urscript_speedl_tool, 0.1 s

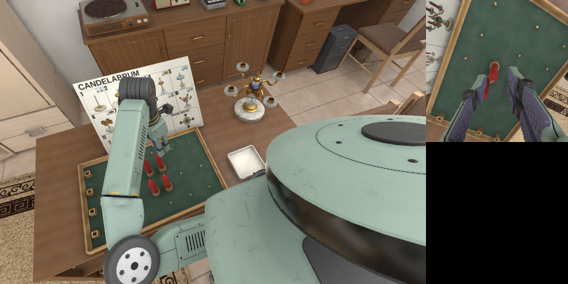R -171 600 377, 0 100 1, 78 0 -62, 32. Base. Camera 763, 1 83 55, 100 -2 0

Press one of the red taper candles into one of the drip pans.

speedl(in_tool([-0.028, -0.013, 0.064, 0.00, 0.00, 0.00]), a=5)
rq_move(187)
set_base([0.000, 0.000, 0.00])
